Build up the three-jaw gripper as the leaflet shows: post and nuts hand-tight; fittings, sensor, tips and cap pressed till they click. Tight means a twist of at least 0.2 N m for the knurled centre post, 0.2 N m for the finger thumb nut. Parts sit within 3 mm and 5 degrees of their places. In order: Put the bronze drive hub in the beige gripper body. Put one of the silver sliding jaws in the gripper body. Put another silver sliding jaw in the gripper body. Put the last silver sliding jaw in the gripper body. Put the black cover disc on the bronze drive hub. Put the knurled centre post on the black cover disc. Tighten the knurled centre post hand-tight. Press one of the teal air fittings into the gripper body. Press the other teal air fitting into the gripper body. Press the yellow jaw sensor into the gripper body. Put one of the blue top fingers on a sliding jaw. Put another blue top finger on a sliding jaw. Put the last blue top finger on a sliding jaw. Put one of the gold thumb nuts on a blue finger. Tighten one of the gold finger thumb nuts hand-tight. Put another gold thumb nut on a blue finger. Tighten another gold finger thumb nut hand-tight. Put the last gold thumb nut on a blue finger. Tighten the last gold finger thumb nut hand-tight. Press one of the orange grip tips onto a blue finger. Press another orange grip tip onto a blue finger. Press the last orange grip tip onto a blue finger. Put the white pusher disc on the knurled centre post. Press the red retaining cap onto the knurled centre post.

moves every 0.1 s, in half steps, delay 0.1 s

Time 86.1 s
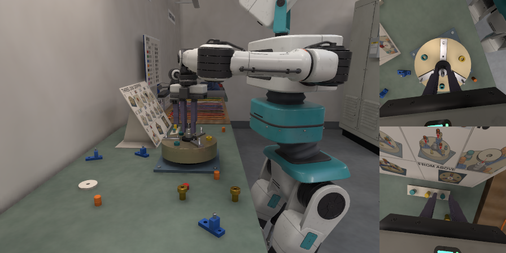C514 R484588597501600498507501600038e554510616 L500567484501600501579499438025e515503409

L497502497500616500500
L497502497500616500500
L499502498500616500500
L497502500500616500500
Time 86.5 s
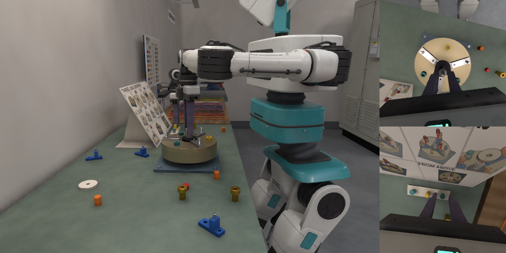C514 R484588597501600498507501600038e554509616 L501567483501600500514499401025e515503409

L497502500500616500500
L497502500500616500500
L497502500500616500500
L497502500500604500500
